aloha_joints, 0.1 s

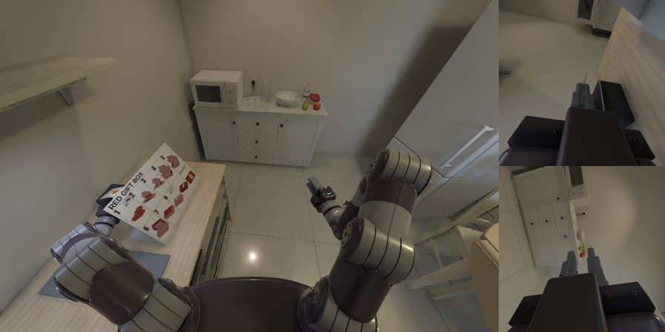R joints 31 38 12 136 -43 -91 -94, 491 -269 250, 98 21 -7, 7 1 100, 22. L joints 61 64 40 43 -59 -71 -61, 507 627 130, 99 12 0, 0 -1 -100, 0. Torso joints 696. Base. Camera 25 1 796, 72 -1 -69, -1 -100 0
[1.069, 1.109, 0.695, 0.752, -1.031, -1.239, -1.072, 0.00, 0.547, 0.665, 0.206, 2.377, -0.757, -1.580, -1.642, 0.23, 0.696, 0.000, 0.000, 0.000]

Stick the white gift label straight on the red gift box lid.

[1.071, 1.109, 0.695, 0.751, -1.032, -1.242, -1.071, 0.00, 0.548, 0.664, 0.207, 2.379, -0.758, -1.580, -1.643, 0.23, 0.696, 0.000, 0.000, 0.000]
